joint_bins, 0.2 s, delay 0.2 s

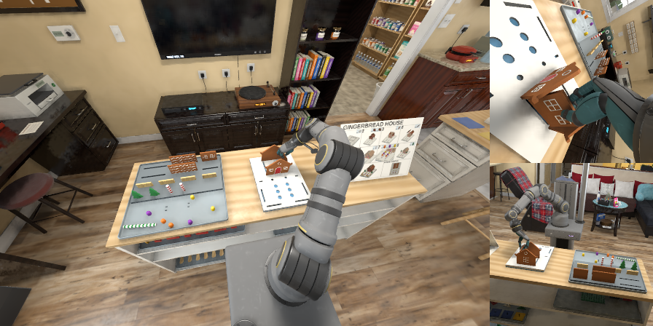R joints 37 49 16 70 25 65 -135, 551 -152 942, 30 -11 -95, 0 99 -12, 2, tips 12 30 104, 20 45 106, 5 46 105. Torso joints 585. Base. Camera 16 145 1554, 64 -11 -76, -17 -98 0

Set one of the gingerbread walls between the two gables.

127 127 128 130 128 126 128 0 128 128 128 128 128 128 128 128 128 128 128 128 128
